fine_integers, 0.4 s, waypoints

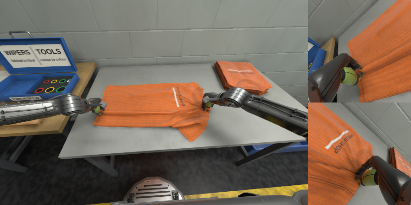R 495 -318 821, 2 0 -100, 100 1 2, 0, tips 16 38 126, 20 53 126, 9 52 127, -13 47 121, -28 49 110. L 489 269 820, 2 0 -100, -100 -2 -2, 0, tips 14 -43 122, 20 -56 126, 3 -54 125, -12 -49 122, -28 -51 109. Base. Head -3 48. Camera 100 -4 1323, 67 -4 -74, -5 -100 0
49512,-31794,82076,21993,22291,244,0,1596,3837,12559,2023,5259,12618,893,5218,12702,-1267,4700,12146,-2765,4895,10950,48861,26898,81984,-22323,21947,-271,0,1387,-4332,12209,1974,-5581,12561,341,-5400,12471,-1233,-4871,12172,-2774,-5086,10920,0,0,0,-527,8374

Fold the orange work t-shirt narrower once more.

50937,-32171,85389,21951,22235,132,0,2092,8135,10166,1933,2946,11501,467,3746,11924,-1261,4731,12109,-2799,4964,10943,50298,27036,85434,-22303,21995,-125,0,1978,-7395,10496,1981,-3333,11535,441,-4301,11971,-1232,-4769,12172,-2769,-5037,10920,-14,7,5,-530,8374
